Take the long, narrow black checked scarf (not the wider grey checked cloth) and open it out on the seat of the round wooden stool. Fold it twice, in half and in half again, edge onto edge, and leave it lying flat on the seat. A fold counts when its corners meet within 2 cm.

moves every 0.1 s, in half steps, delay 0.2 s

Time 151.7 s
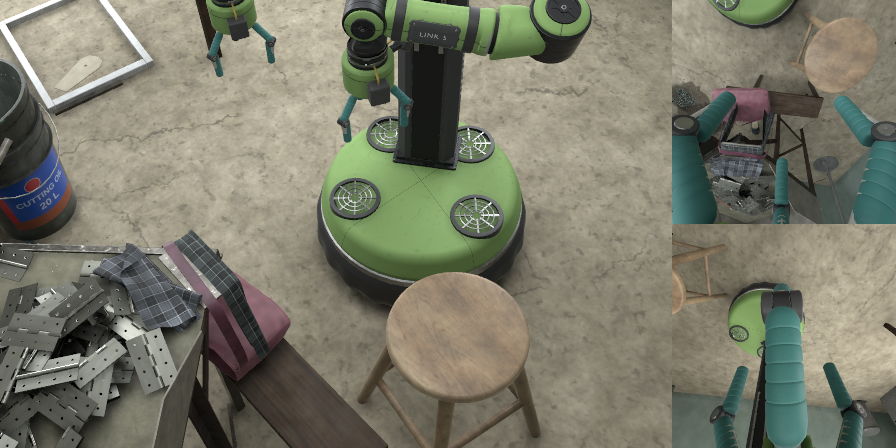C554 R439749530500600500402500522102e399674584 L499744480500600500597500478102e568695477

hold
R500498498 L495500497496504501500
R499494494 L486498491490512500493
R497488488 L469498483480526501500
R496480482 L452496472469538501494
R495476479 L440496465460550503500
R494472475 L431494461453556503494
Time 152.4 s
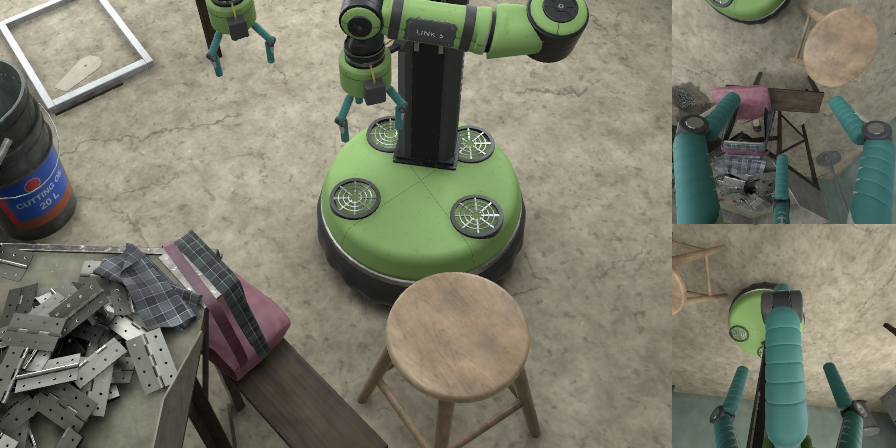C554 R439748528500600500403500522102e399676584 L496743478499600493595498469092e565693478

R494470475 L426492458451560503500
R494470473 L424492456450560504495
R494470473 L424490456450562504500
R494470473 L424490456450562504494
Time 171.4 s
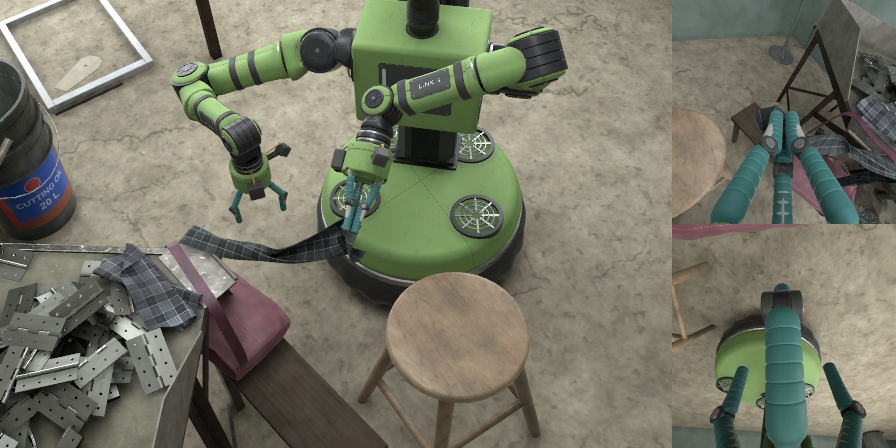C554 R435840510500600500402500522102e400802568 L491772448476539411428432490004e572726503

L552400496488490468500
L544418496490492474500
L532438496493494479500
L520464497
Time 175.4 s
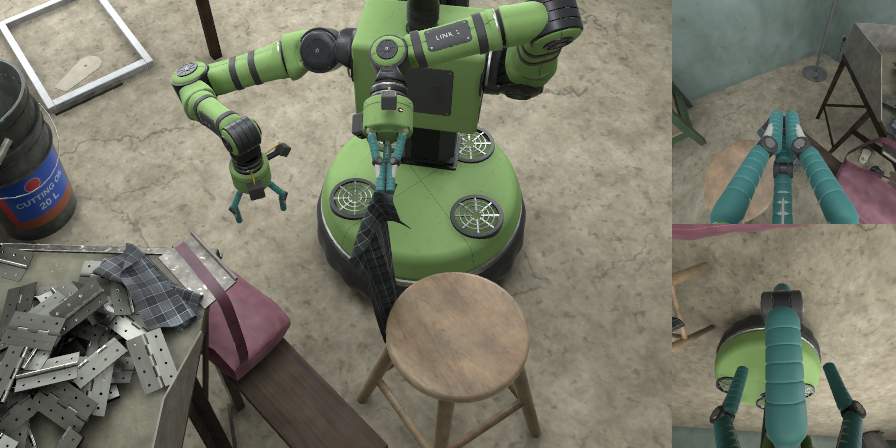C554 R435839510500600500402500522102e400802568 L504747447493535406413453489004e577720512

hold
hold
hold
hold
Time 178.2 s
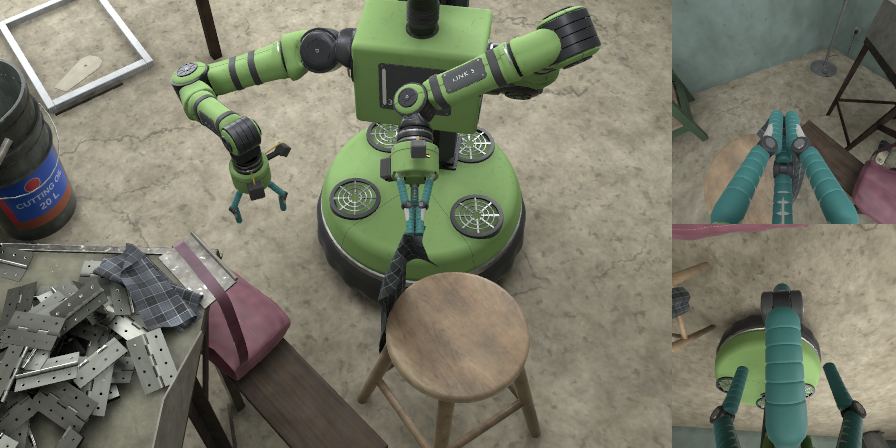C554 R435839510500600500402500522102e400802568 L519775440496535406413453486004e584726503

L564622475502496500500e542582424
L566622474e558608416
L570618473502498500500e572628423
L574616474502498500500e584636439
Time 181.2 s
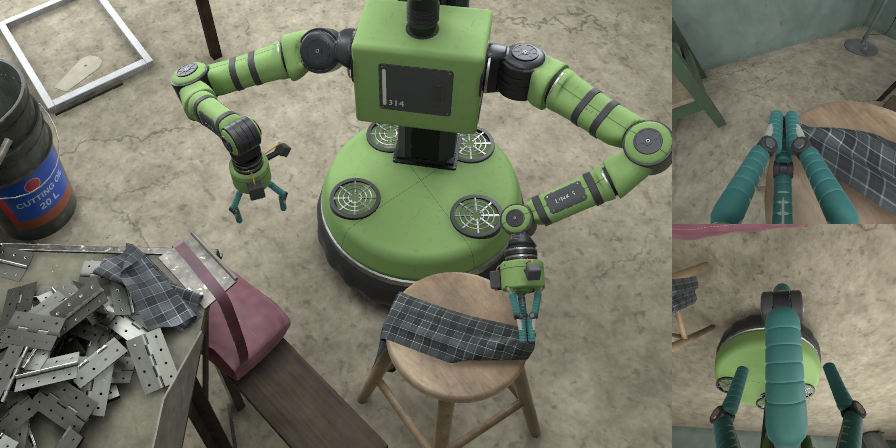C554 R434839510500600500402500522102e400802568 L574839423499537407413454482004e635787500

L565492489
L537494493
hold
hold
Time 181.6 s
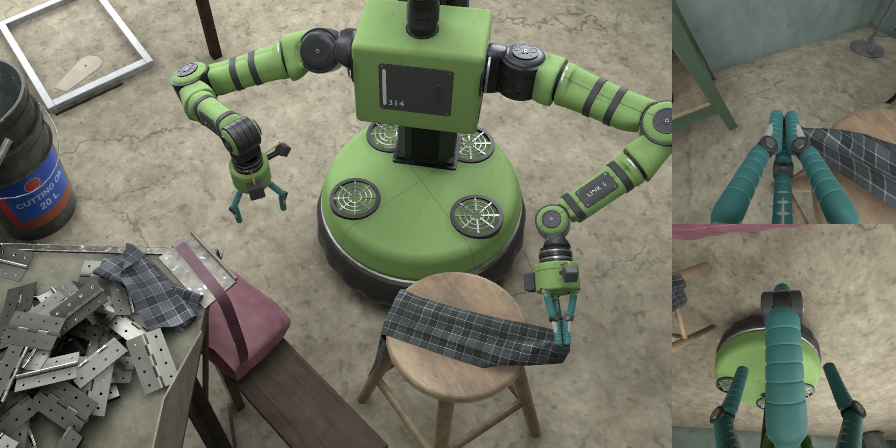C554 R434839510500600500402500522102e400802568 L588837421499537407413454483004e642787509

hold
L500500500
hold
hold
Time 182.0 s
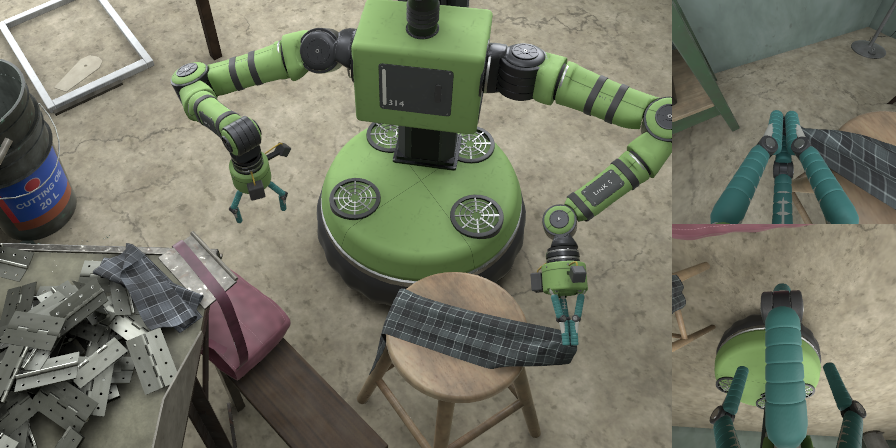C554 R435839510500600500402500522102e400802568 L589837421499537407413454482004e642787510

hold
hold
hold
hold
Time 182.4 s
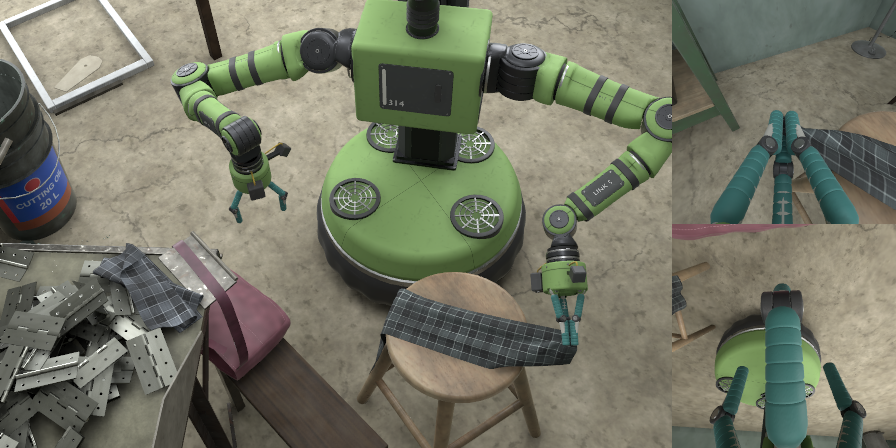C554 R435839510500600500402500522102e400802568 L589837421499537407413454482004e642787510

hold
hold
L515504492
L529508483
L555516471
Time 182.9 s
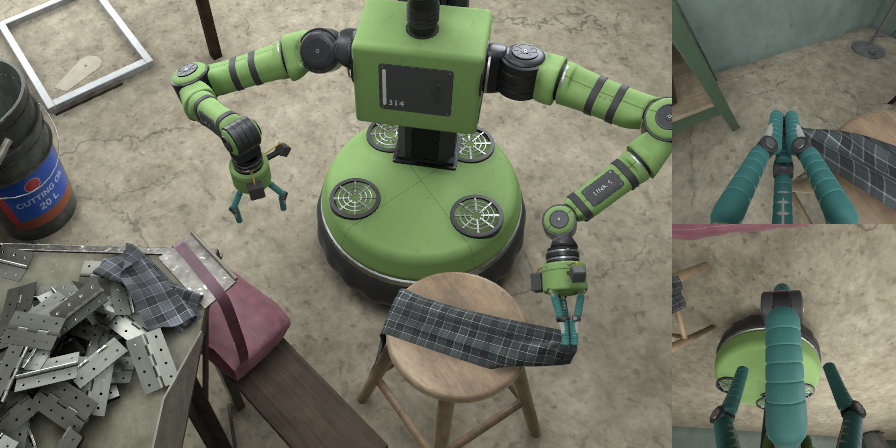C554 R434839510500600500402500522102e400802568 L589837420499537407413454483004e642787510

L571520461
L582526454
L581532452
L567544461502500500500
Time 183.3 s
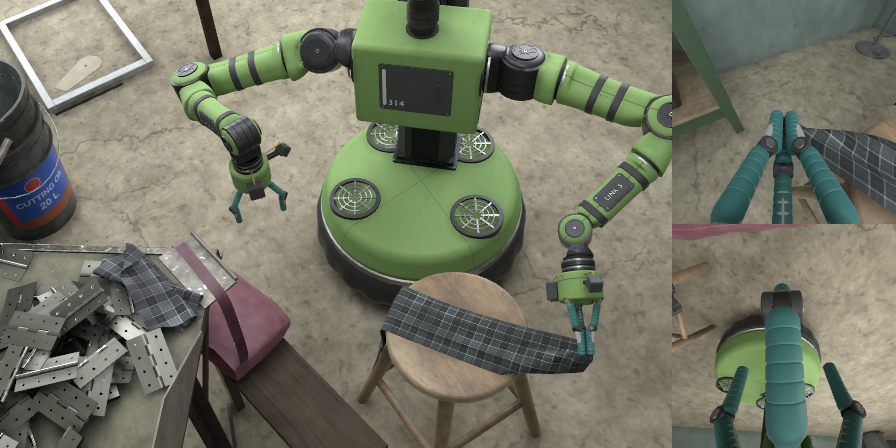C554 R434839510500600500402500522102e400802568 L600840414499537407413454482004e644788513

L547554472
L521564487
L503570495
L492572502
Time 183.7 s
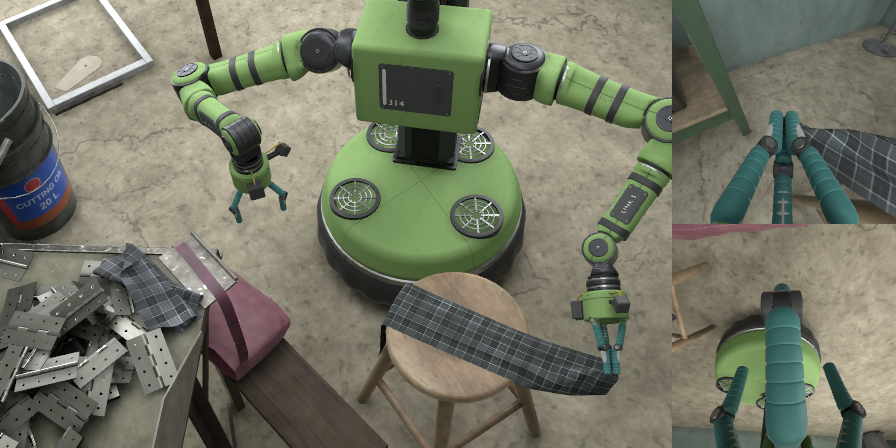C554 R434839510500600500402500522102e400802568 L609849409499538407413454482004e643790511

L487568505
L489556505
L491542504
L495524503
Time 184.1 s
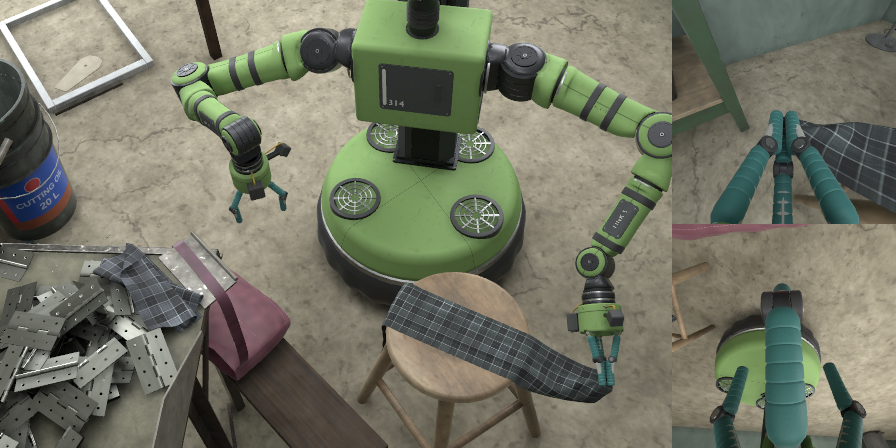C554 R435839510500600500402500522102e400802568 L607860409499538407413454482004e639794506

hold
hold
hold
hold
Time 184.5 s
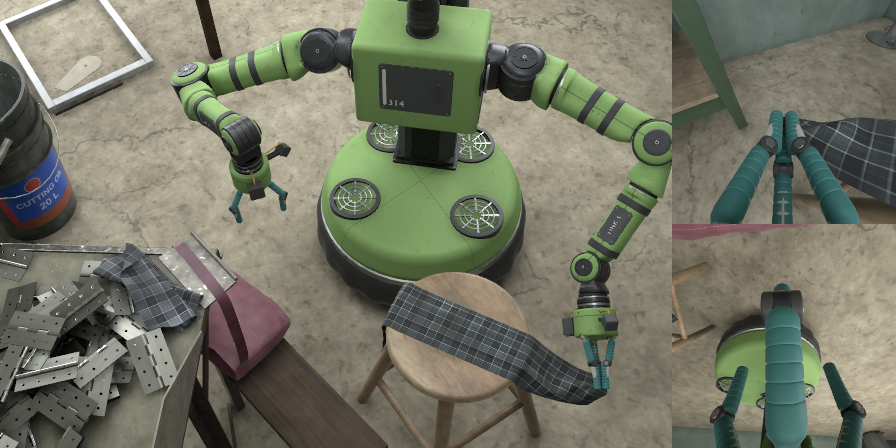C554 R435839510500600500402500522102e400802568 L607863410499538407413454482004e638796505

hold
hold
hold
L500500500500500500503
L500502500
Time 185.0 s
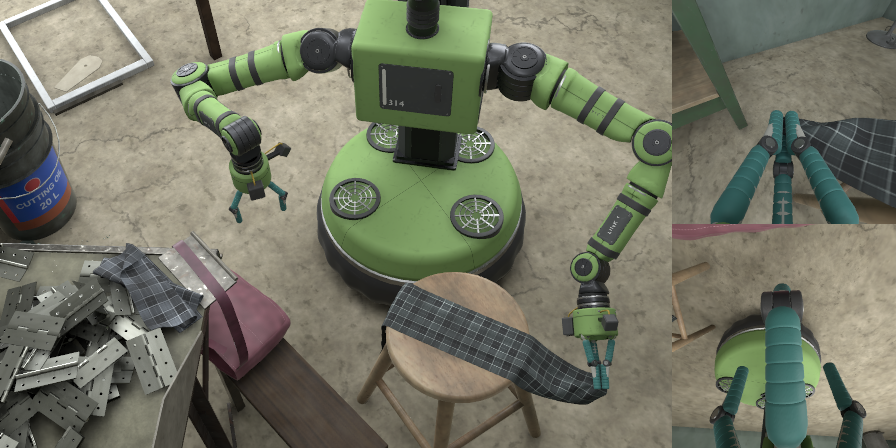C554 R434839510500600500402500522102e400802568 L607863410499538407413454482004e638796505

L500502500500500500523
L500500502
L500496508500500500521
L499482523
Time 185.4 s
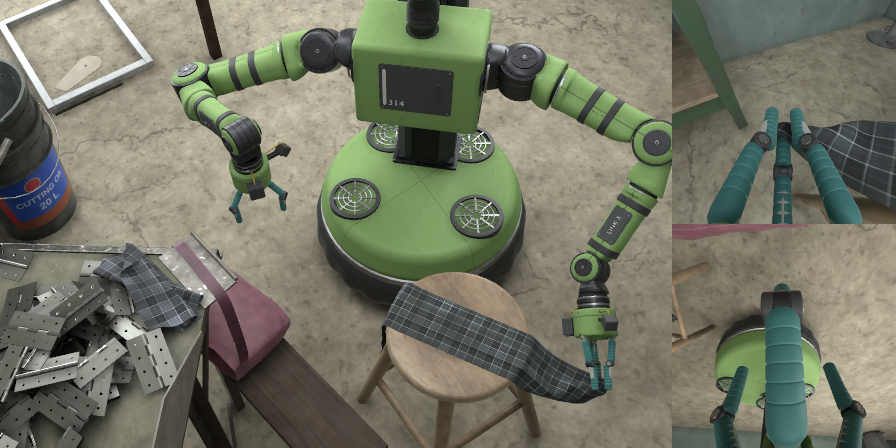C554 R435839510500600500402500522102e400802568 L607863410499538407413454482028e638796505

L501464537502500500500
L499442546510498500500
L495426547520494499497
L489422531531492501500
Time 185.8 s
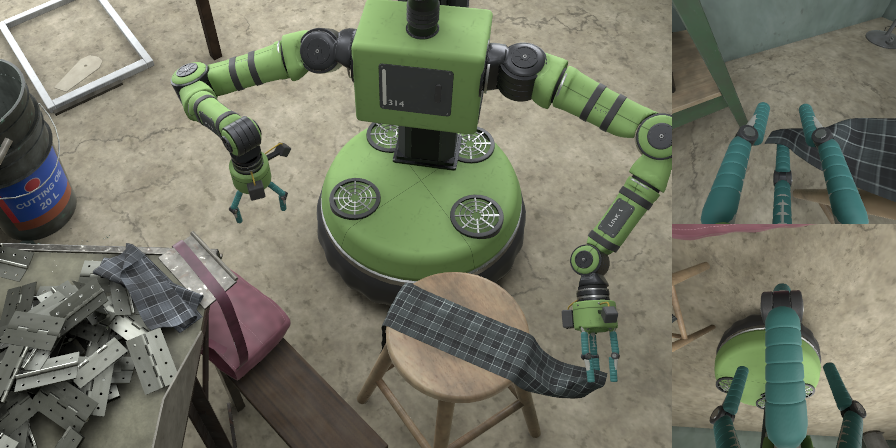C554 R435839510500600500402500522102e400802568 L607858415499539408413454481036e642793510

L485424516539490501500
Re500498500 L480428503546490501500e495458489
L472428496554490502500
L466428496560488500497
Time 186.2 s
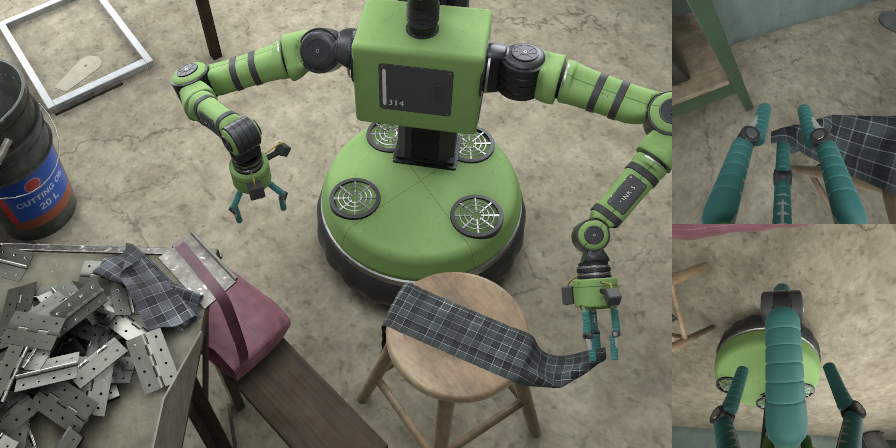C554 R435839510500600500402500522102e400802568 L605845418505557418415459467033e645787515

L450432497566490499500e444446421
L428440501567492496500e422442406
L403454507567498496500e402442398
L385468511564500493500
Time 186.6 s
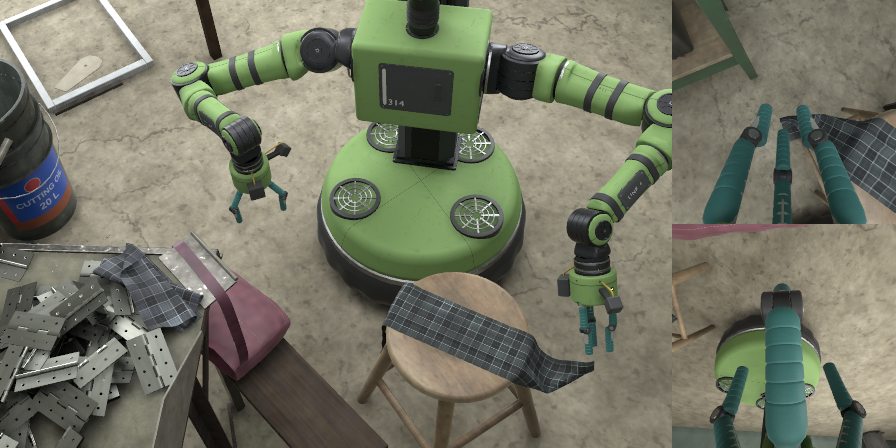C554 R435839510500600500402500522102e400802568 L598833417510582443417475450030e637778503

L380476514560502492500
L384482515555504491500
L403488515546504493500
L425492512536504496500
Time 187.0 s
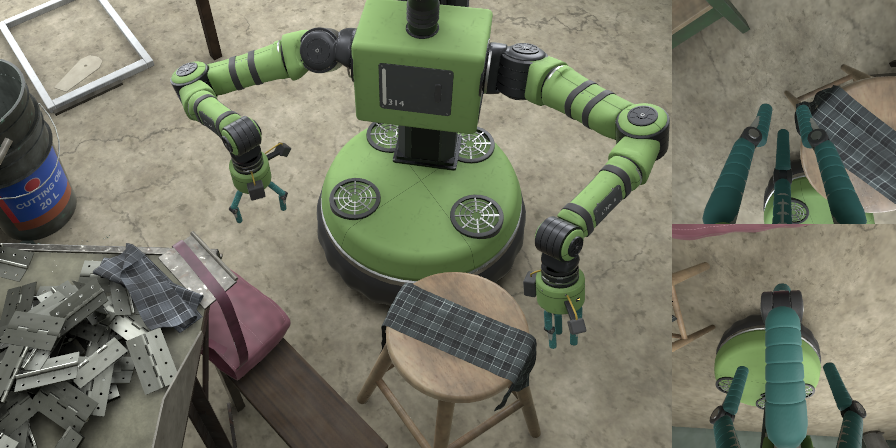C554 R434839510500600500402500522102e400802568 L579828419514596476416498445030e616770486

L452494507
L476498504510500500500
hold
hold
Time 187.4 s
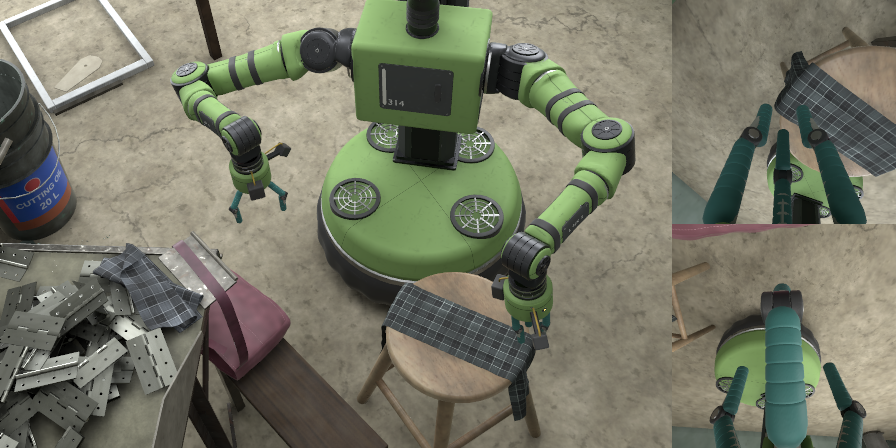C554 R434839510500600500402500522102e400802568 L569827421515598491416509447030e604769480

hold
hold
hold
L502500500
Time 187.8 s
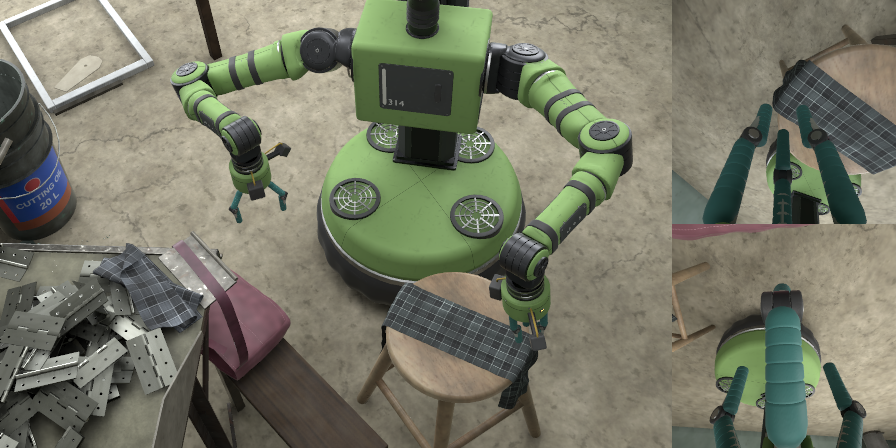C554 R434839510500600500402500522102e400802568 L568827421515599492416509447030e603769480

L504500499
hold
hold
hold
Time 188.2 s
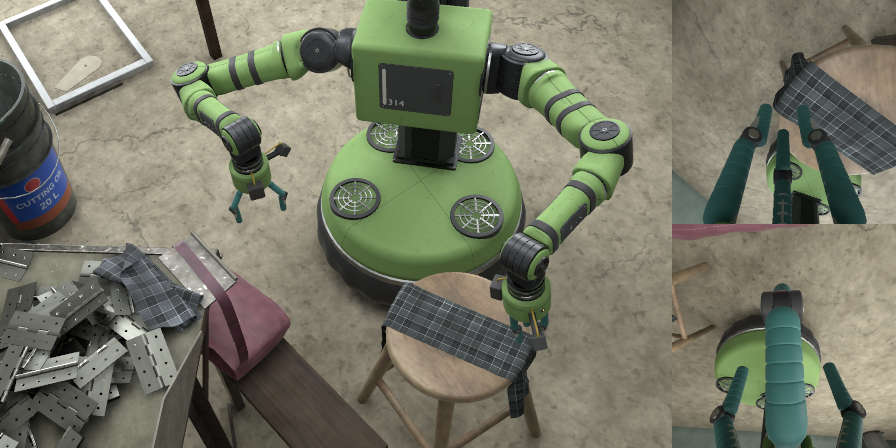C554 R434839510500600500402500522102e400802568 L569827421515599492416508447030e604769480

hold
hold
hold
hold
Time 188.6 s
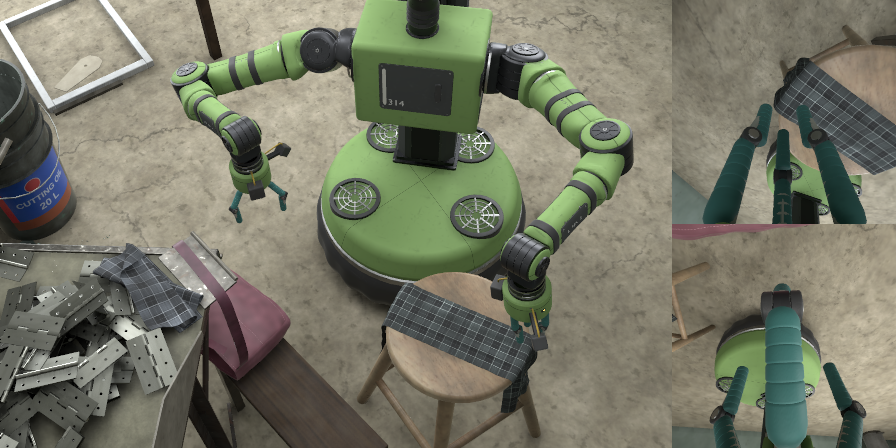C554 R435839510500600500402500522102e400802568 L569827421515599492416508447030e604769480

hold
hold
hold
hold
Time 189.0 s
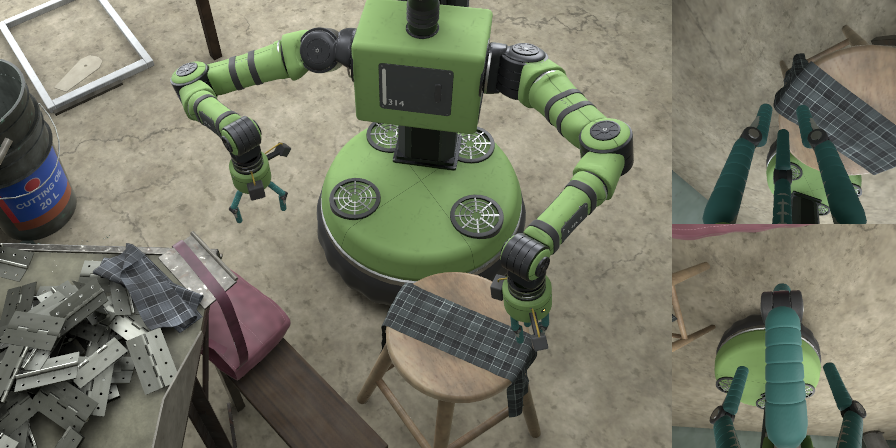C554 R435839510500600500402500522102e400802568 L569827421515599492416508447030e604769480

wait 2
L498502500
L487506507500500502500
L471514515503502505500
L447524529506502509500e491500498
L427532540507502513500e486506493
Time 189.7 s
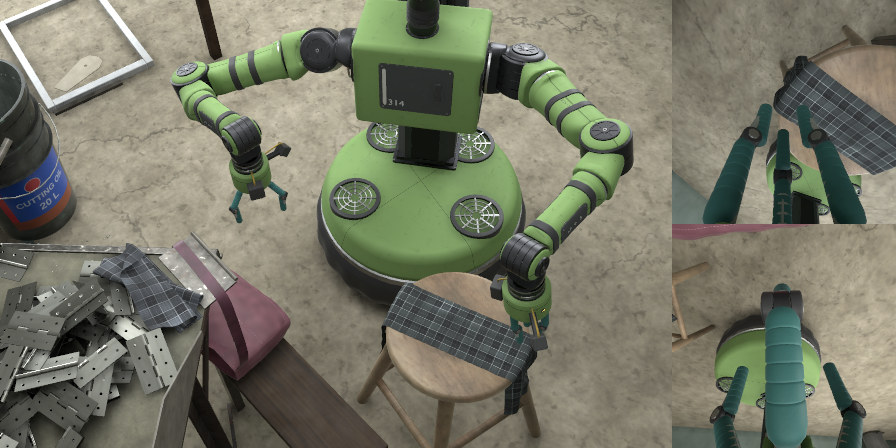C554 R435839510500600500402500522102e400802568 L568828421515599492416508447030e603769480

L411540548508500515500e481514490
L404544554508500515500e479520489
L406550553508500515500e474520488
L413552549507502513500
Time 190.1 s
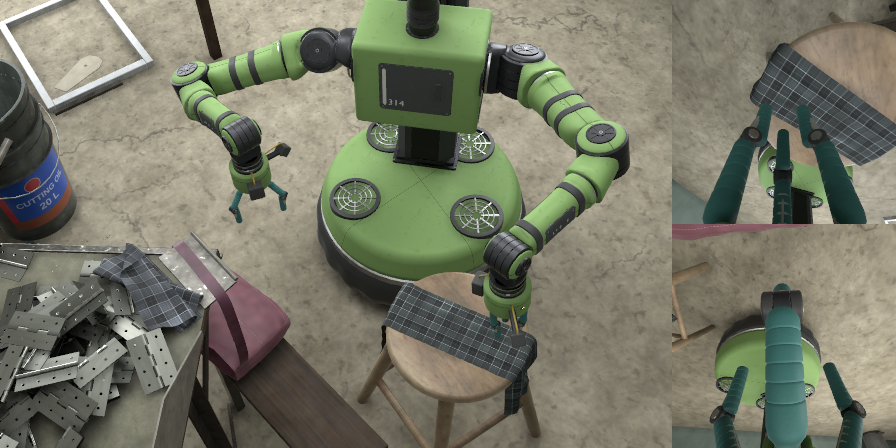C554 R435839510500600500402500522102e400802568 L556833428507600496415504448030e601771479

L425552540
L438550533503500505500
L455542525
L469532518
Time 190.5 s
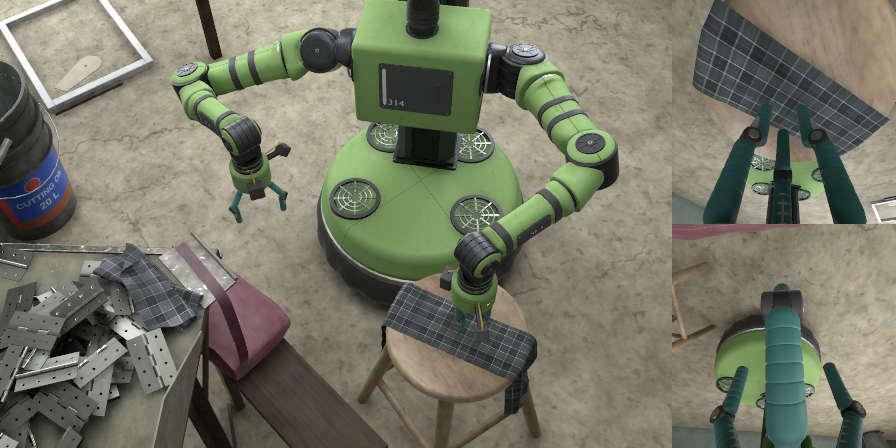C554 R435839510500600500402500522102e400802568 L541842436501600499414501448030e596775477

L482518510
hold
hold
hold
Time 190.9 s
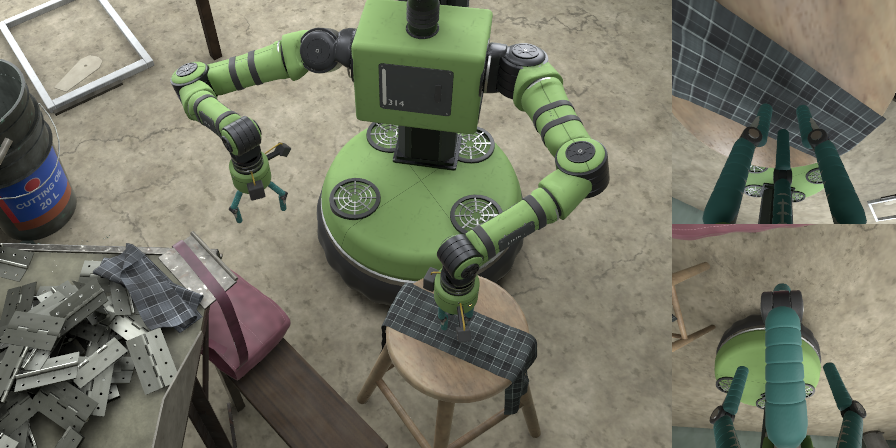C554 R435839510500600500402500522102e400802568 L536847439501600500414500448030e593777476

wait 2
L500506500
L500512500
L498522500500496502500
L498526500
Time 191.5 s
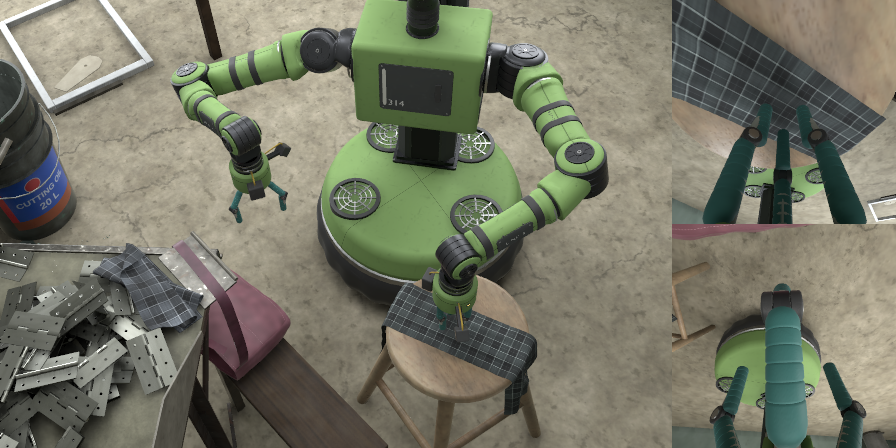C554 R434839510500600500402500522102e400802568 L536848439500600500414500448030e593778476

L496526501500494502500
L498524500500496500492
L498518500
hold
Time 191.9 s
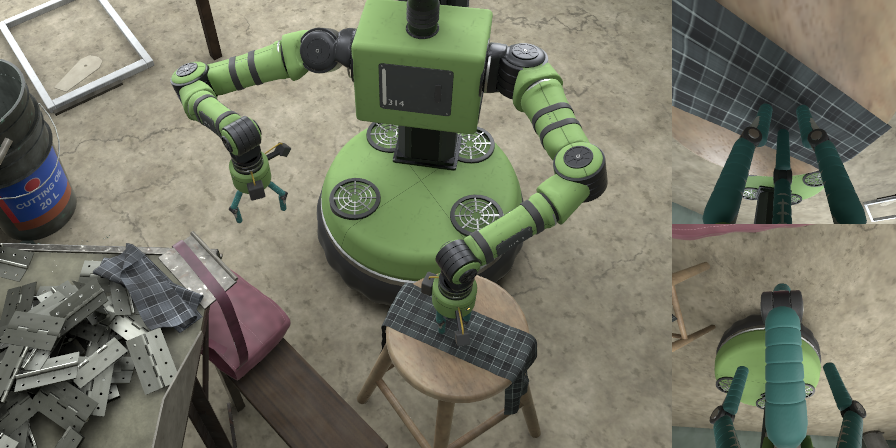C554 R435839510500600500402500522102e400802568 L535852439500600500416500446028e593780476

L500508500500500500490
L500508500500500500490
L500508500
hold
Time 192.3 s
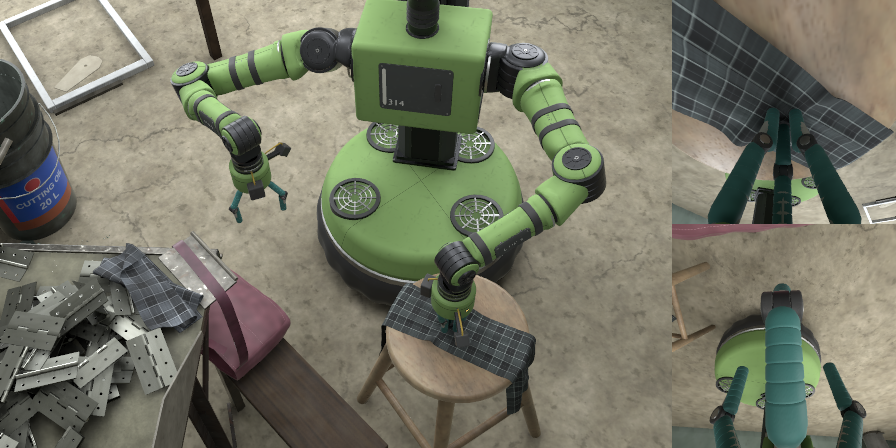C554 R435839510500600500402500522102e400802568 L535853439500600500416500445012e593780476

hold
hold
hold
hold
